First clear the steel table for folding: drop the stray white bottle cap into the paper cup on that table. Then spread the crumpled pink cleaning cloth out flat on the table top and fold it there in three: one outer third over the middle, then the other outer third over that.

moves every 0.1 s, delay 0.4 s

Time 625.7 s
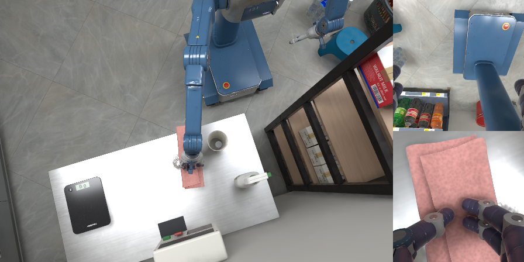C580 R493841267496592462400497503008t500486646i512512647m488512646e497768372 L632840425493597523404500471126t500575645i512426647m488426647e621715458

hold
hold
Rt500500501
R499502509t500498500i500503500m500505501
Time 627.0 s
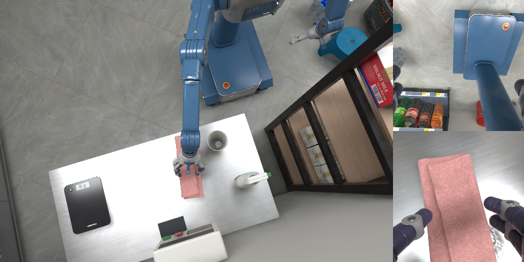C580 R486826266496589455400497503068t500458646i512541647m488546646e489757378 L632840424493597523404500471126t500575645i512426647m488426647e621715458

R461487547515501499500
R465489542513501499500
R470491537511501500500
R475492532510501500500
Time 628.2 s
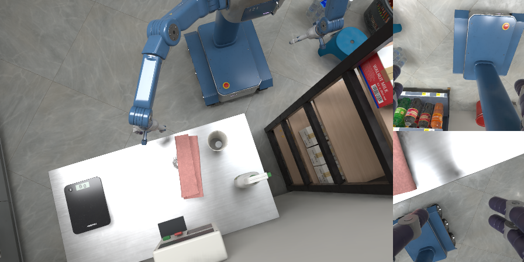C580 R450816306500600498400500503069t500456646i512543647m488543647e467752390 L632840424493597523404500471126t500575645i512426647m488426647e621715458

R499499507
hold
hold
hold
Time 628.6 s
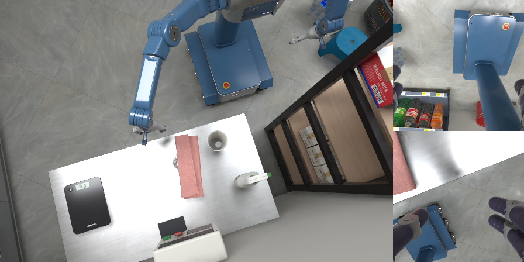C580 R450816306500600499400500503069t500456646i512543647m488543647e467753390 L632840424493597523404500471126t500575645i512426647m488426647e621715458

hold
hold
hold
hold
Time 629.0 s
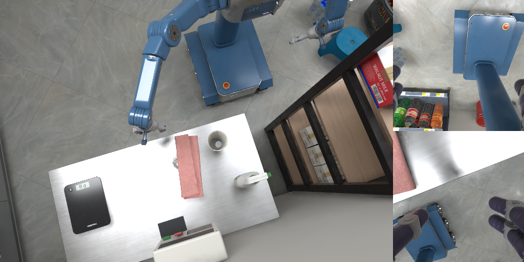C580 R450816306500600499400500503069t500456646i512543647m488543647e467753390 L632840424493597523404500471126t500575645i512426647m488426647e621715458

hold
hold
hold
hold
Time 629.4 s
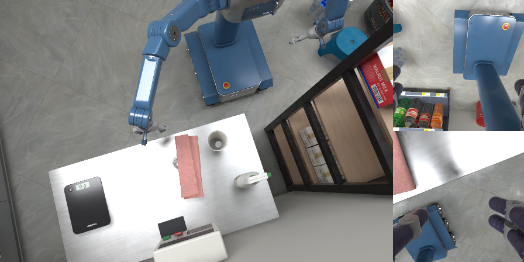C580 R450816306500600499400500503069t500456646i512543647m488543647e467753390 L632840424493597523404500471126t500575645i512426647m488426647e621715458

done
